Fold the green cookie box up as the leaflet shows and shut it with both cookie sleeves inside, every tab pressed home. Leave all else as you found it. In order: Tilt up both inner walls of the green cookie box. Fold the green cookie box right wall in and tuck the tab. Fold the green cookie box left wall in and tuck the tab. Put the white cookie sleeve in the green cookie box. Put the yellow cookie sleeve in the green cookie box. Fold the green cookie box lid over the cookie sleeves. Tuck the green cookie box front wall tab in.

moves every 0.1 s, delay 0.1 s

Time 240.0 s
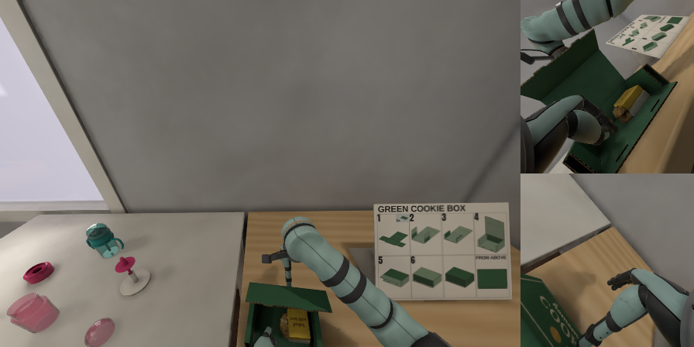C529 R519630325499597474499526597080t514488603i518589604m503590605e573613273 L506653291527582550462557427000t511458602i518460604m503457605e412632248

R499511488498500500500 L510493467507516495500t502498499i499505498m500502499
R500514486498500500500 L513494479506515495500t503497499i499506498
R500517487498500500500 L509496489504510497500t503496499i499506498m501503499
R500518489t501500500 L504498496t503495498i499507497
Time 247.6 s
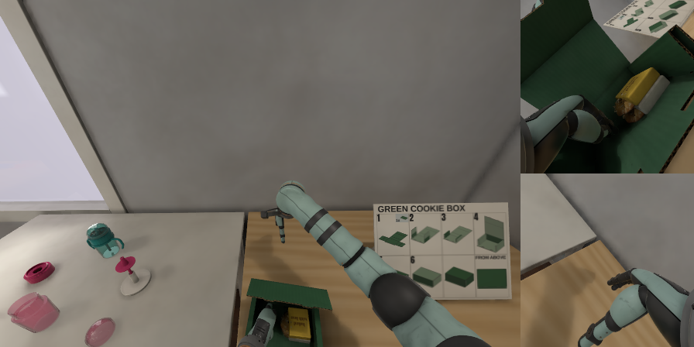C529 R518625359500597478494522597080t513490603i518589604m503590605e562593288 L507657310520586547466551421000t511453599i517463604m503458604e418633253

L501501513
hold
Li500501500
hold
R501499498500501500500 L499499499t502507503
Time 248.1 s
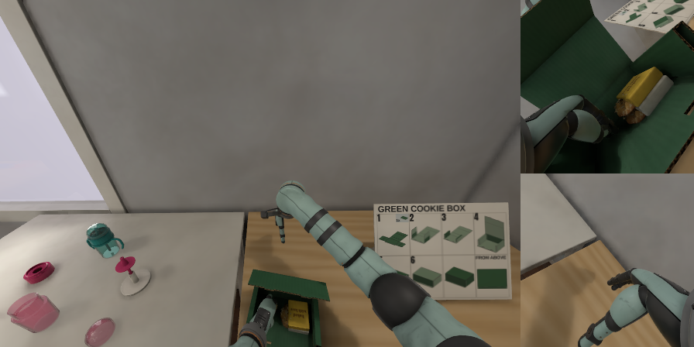C529 R518625359500597478494522597080t513490603i518589604m503590605e562593288 L508657314520586547466551421000t511453600i518463604m503458604e419632257

R501498493500502500500 L494488491499504501500t501517506i501492503m500491503e488494505
R501498487500503500500e508505497 L488477481497509502500t501535507i501473505m499475504e476488507
R500498483500504500500e509505497 L486478474496513503500t500546505i502460502m499464502e470483507
R500498483499504500500 L486485472496516503500t501543504m500471501e468479509
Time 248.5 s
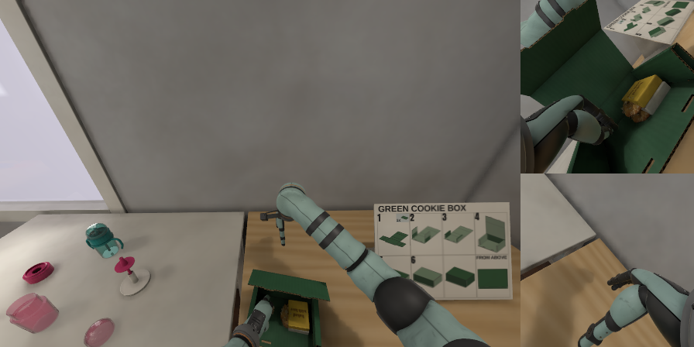C529 R518625354500598478499522597080t513490603i518589604m503590605e565596286 L503651307523588541456547424026t512478606i520441609m502437608e410627258

R500498483499504500500 L487488471496517503500t501524499i498478497m502482498e467475511
R500498484499504500500 L487490471495518503500i498491498
R500499485499504500500 L486496475495518504500t501505499m501496499
R500500485499504500500 L483503481495517504500
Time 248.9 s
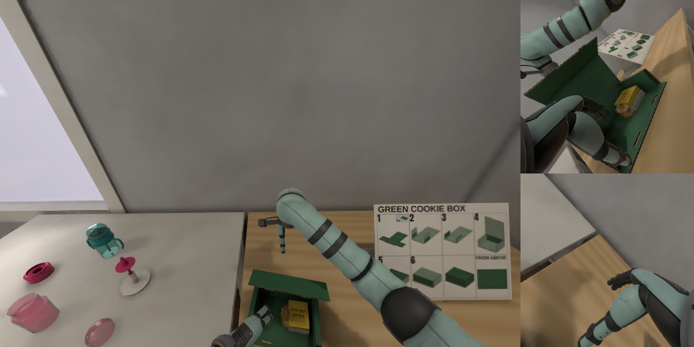C529 R518625349498597477504523597080t513490603i518589604m503590605e567599284 L498648296527591530438541433068t512501605i518420606m504420606e399619261

R500499484499504500500 L480509484496517505500
R500499484499504500500 L479514486496518506500
R499499484499504500500e505503498 L478517488496518505500
R499499484499504500500 L477517490496517505500
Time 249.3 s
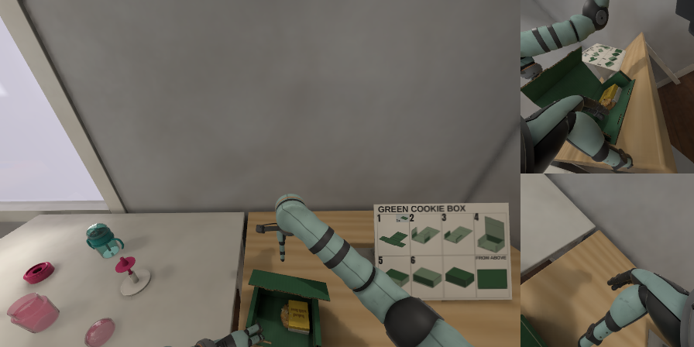C529 R517625341497597476511524596080t513490603i518589604m503590605e569602282 L488654289526595517418531453070t513502605i518420606m504419605e386602266

R500499484499504500500 L476517491496517506500
R501499485499503500500 L476519492496516506500
R500500491 L482516495497510504500t495519499
L489513500t495532499
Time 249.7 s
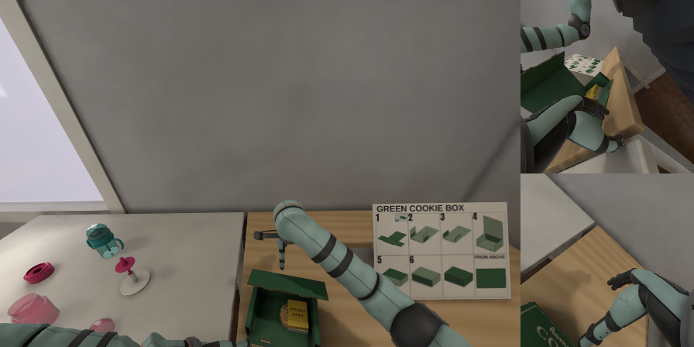C529 R517626336495597476515524596080t513490603i518589604m503590605e569605281 L480658286522597507408523470040t516472603i518419606m504419605e382590273

Lt494542498
Lt493549496
R498498500 Lt492555493
Lt492560489
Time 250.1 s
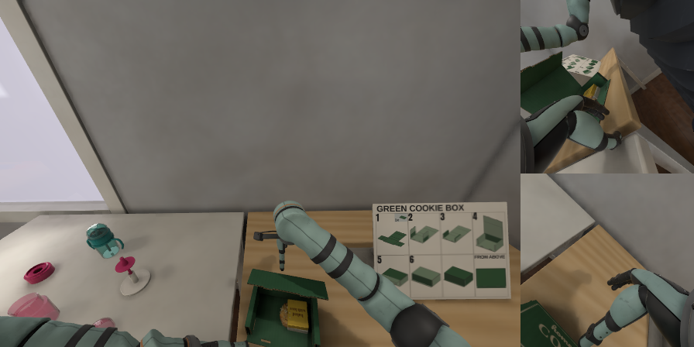C529 R517626336495597475515525596080t513490603i518589604m503590605e569605281 L480658286522597506407523470040t517472603i518419606m504419605e382589273

Lt492562486
hold
hold
Lt493560485
Lt498520501
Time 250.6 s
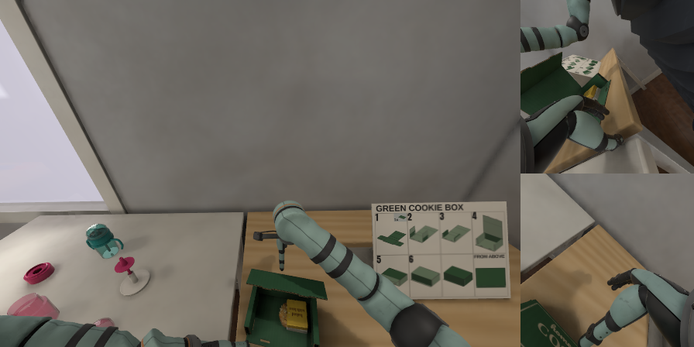C529 R516626336495597475515525596080t513490603i518589604m503590605e568605281 L480658286522597506407523470043t516475605i518419606m504419605e382589274

Lt505515502i500495499m500498500
Lt528504499i501483494m500488499
Lt543485488i503473487m500473495
Lt541467473i504468480m500464488
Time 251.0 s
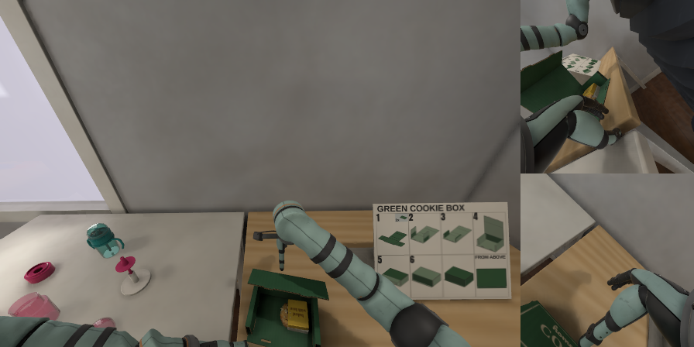C529 R517626336496597476515525596080t513490603i518589604m503590605e569605281 L479659286521597507407522470039t522466603i518413604m504416606e383589273

Lt508450462i503478484m500469485
Lt488455469m500480486
Lt484476484m500490491
Lt492492495i500498497m500495495
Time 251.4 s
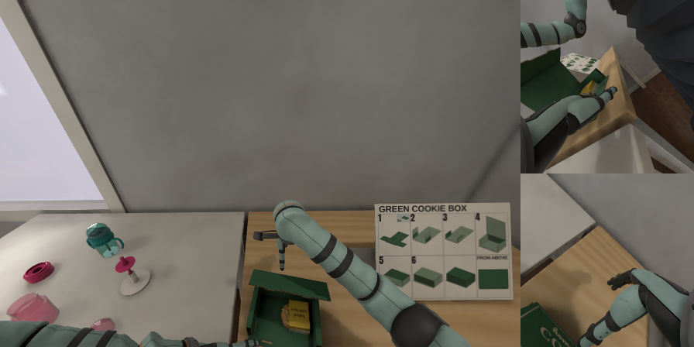C529 R517625335496597475515525596080t513490603i518589604m503590605e570604280 L479661285522597506407523470030t557422568i522382585m503377591e383590271

Lt495498500i500498497
L507503503
L515507507t498499499m500499499
L514510506501501500500t500499499
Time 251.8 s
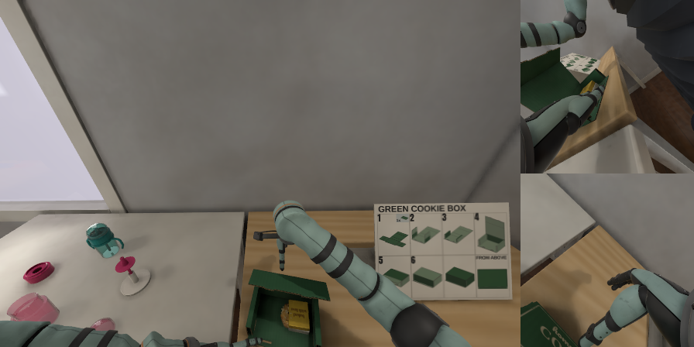C529 R517625336496597475515525596080t513490603i518589604m503590605e570604280 L481662286522597507407523470025t547413564i522380582m503372586e386593274

L508511503
L503510501
L501508500
L501505500
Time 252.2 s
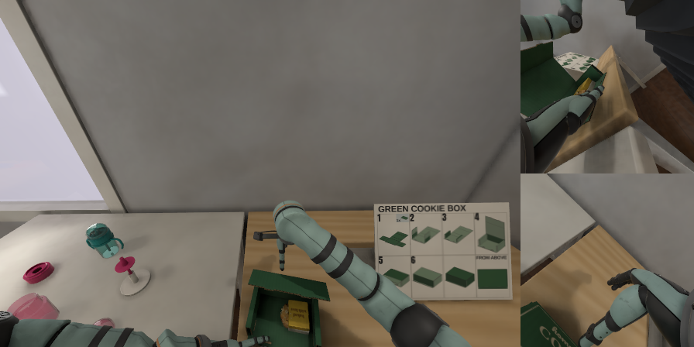C529 R517626335496597475515525596080t513490603i518589604m503590605e570604280 L484667288522597507407523471025t547413563i522380582m503371585e388596274

hold
L501500499m500502503
Lm500503504
hold
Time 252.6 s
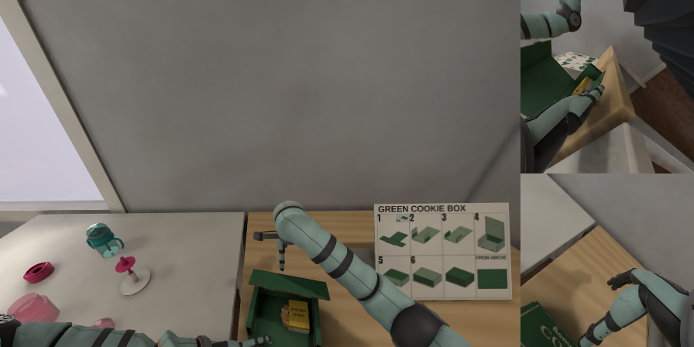C529 R517626336496597475515525596080t513490603i518589604m503590605e570604280 L484668288523597507407524471026t547413563i522380582m504369583e388597274

R501499495 L501502499m500504504
R500499491 L501504499m500504504
R500500489 L501504499m500505505
R500502488499500500500 Lm500505505
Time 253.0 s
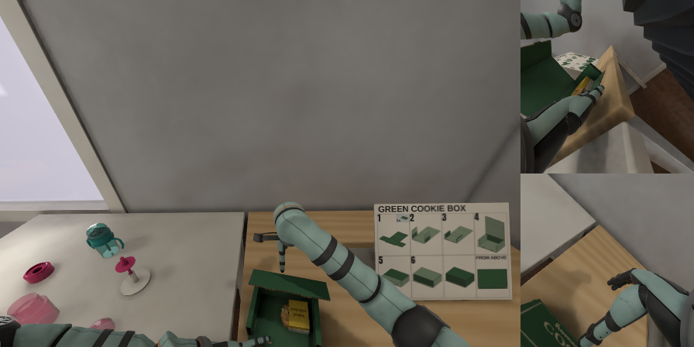C529 R517626334496597476515525596080t513490603i518589604m503590605e570605280 L485669288523597508407524471026t547413563i522380581m503368582e388598273

R498503486 Li501500501m501504505
R497504483499500500500 Lm501505506
R497506480498500500500 Lm501506507
R497508479 Li500502502m500506507
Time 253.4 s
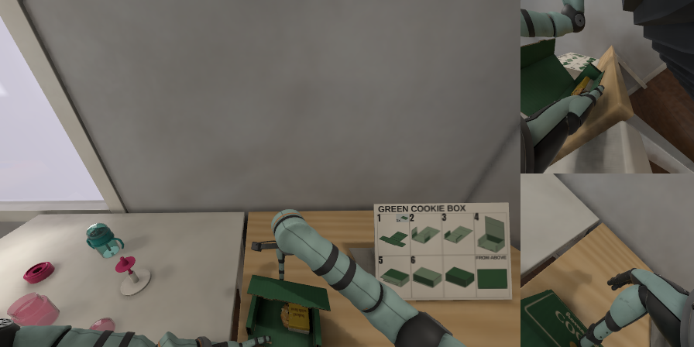C529 R516627328496597475515526595080t512490603i518589604m503590605e571608278 L485669288524597508408525471027t547413563i523378580m504368581e388598273

R497510481 Li500503503m500506508
R497512483499500501500t501498500 Li500502502m500507508
R497513486498500501500 Li500501501m500507509
R498514488498500500500 Lm500508510
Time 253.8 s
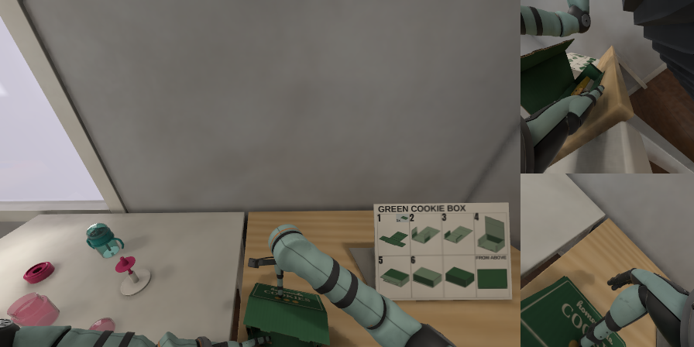C529 R514632320495596473515527595080t512491604i518589604m503590605e572612274 L485669289524597508408525471026t547413563i523379581m504368582e388598273

R498514489498500500500 Lm500509510
R499514490t501498499 Lm500509510
R500509494 Li500501501
R500503497t501497499 Lm500510511
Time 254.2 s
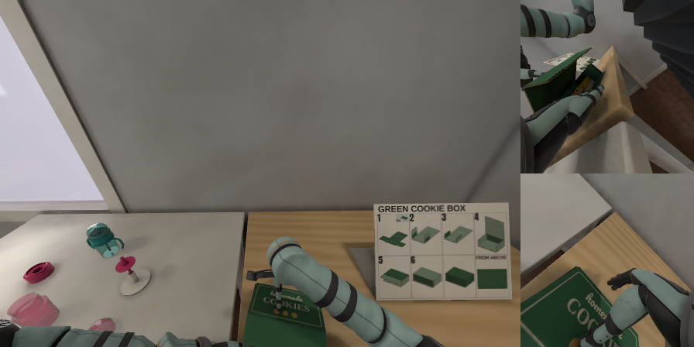C529 R513639316495595470515530594080t512490603i518589604m503590605e572615271 L485669289524597508408525471026t547413563i523379581m504369583e388598272

Li500501501
Lm500511511
Rt502499500
Lm500511512
Lm501513513
Rt501500500
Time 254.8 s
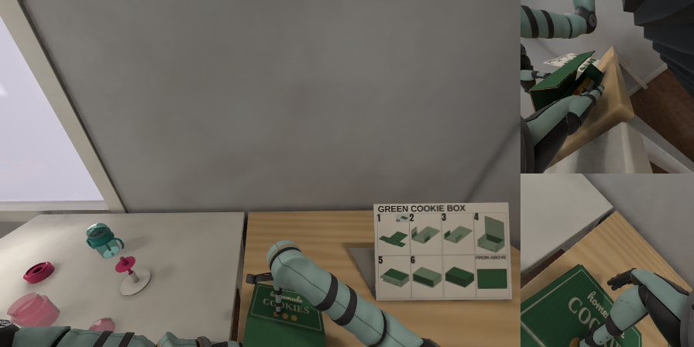C529 R513640316495595470515531594080t513489603i518589604m503590605e572616271 L485669289524597508408526471026t547413563i523380581m503369583e388598273

R501499499500501500500t501501500 Lm501512512
Lm501513513
Rt502502500 Li500499500
Lm501514513
Rt502503500
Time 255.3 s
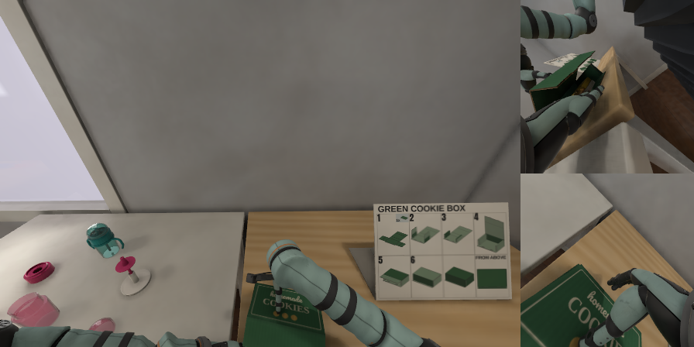C529 R513640316495595469515531594080t513489603i518589604m503590605e572616271 L485669289525597508408526471025t547413563i523380582m504370584e388598273

Rt501503501
Rt501505501 Li500500499m501515514
Rt501506502
Li500500499
Rt500504501
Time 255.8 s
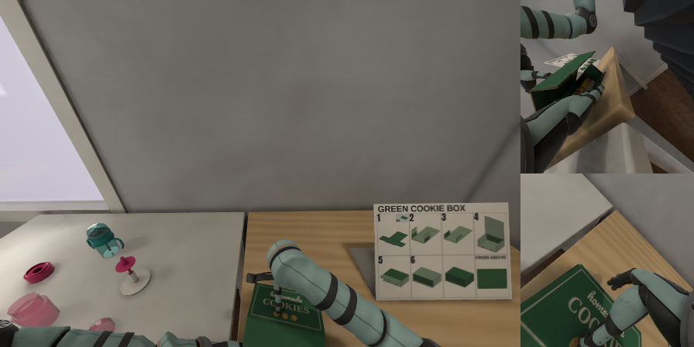C529 R513639316495595469515531594080t514492603i518589604m503590605e572616271 L485668289525597508408526471025t547413563i523380581m504370584e388598273

Rt500502500 Li500500501m501516514
hold
Lm501516515
hold
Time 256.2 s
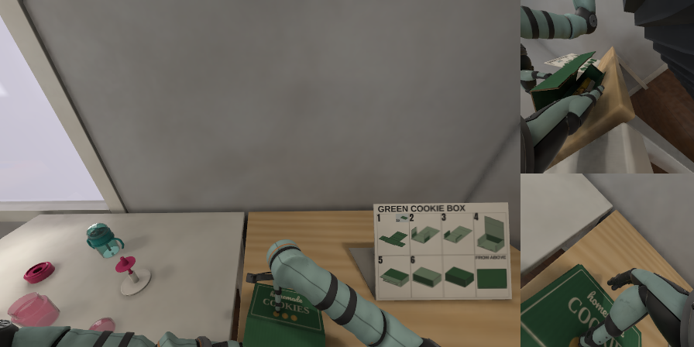C529 R513639316495595469515531594080t514492603i518589604m503590605e572616271 L485668289525597508408526471025t547413563i523379582m504370584e388598273

Li500499499m501516515
Rt499502500
Lm501517515
Li500499499
hold
Lm501517515
hold
hold
Lm501518515
hold
L499504499
hold
Rt499501500
hold
hold
Lm501518515
hold
hold
Rt498502500 Lm501518516
hold
hold
hold
Rt499501500
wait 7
Rt500501500
hold
Lm501519516
hold
R501500499 L499502499
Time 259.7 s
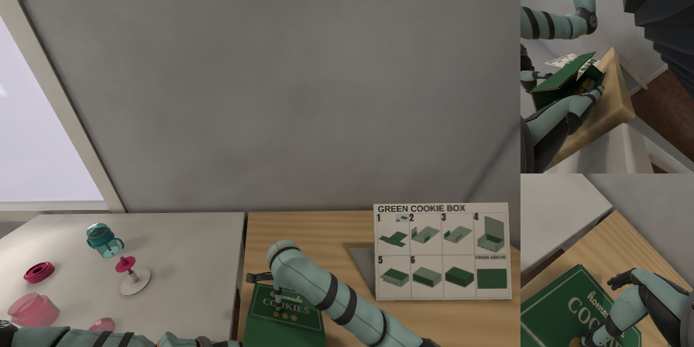C529 R513639316495595469515531594080t513493602i518589604m503590605e572616271 L485668289525596508408526471026t547413563i523378580m504371585e388598273

R501502499500499500500 L499497499498499503500
R501504498 L499494497
R500504498 L498493495m500517513
R500503498 L495494489m500513510
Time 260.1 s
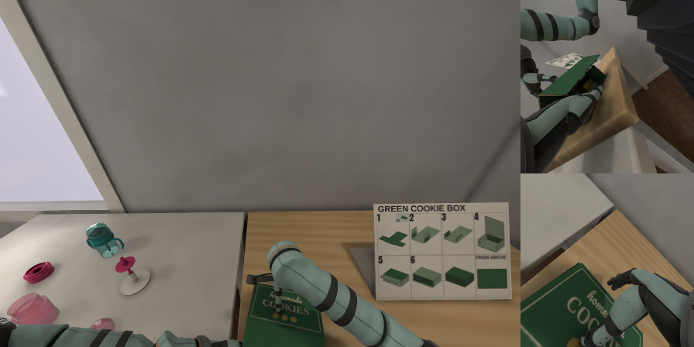C529 R513641315495595469515531594080t514493602i518589604m503590605e572616270 L485666288524597508408525470022t547413563i523378580m504377592e387597273

L492496479m500511507e493497493
R501500498500500500500 L493497471m501506504e492501487
R500501498 L499496469m502503502e495506487
R500502497 L506493472m502500500e500508492
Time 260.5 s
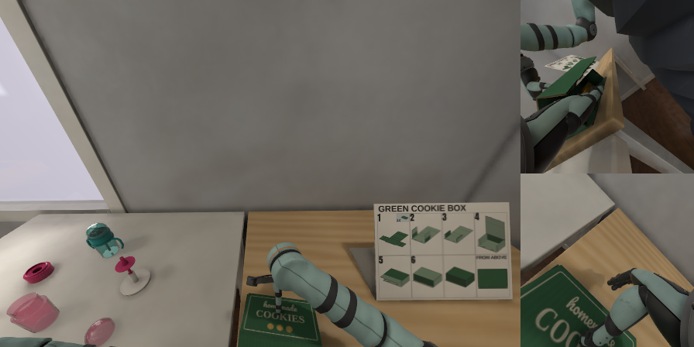C529 R513642315495595468515532594080t513493602i518589604m503590605e572617270 L482664279523597507408524470019t547413563i523378580m503384596e384596269

R500504497499500500500 L512488481m501498499
R500506497 L513486492500500501500m500493495
R500507497499500501500 L510489500m499491492
R500509496 L506491504m499492492
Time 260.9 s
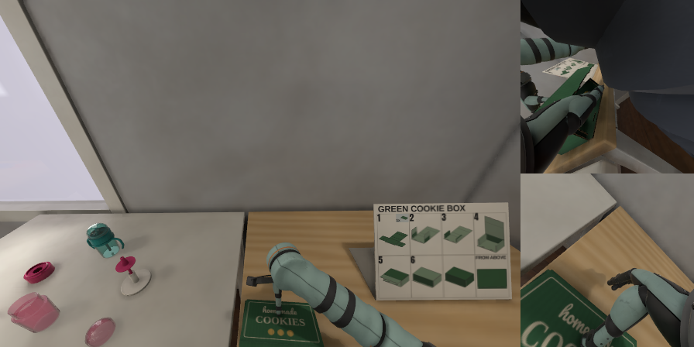C529 R513643315494594466514535593080t510492602i518589604m503590605e572617270 L487660273523597508408524470022t547413563i523378580m504378592e386600268

Rt503502501 L504494505m500493493
R500509495t504502501 Lm500496496
R500509495503500499500t505502501
Rt506502501
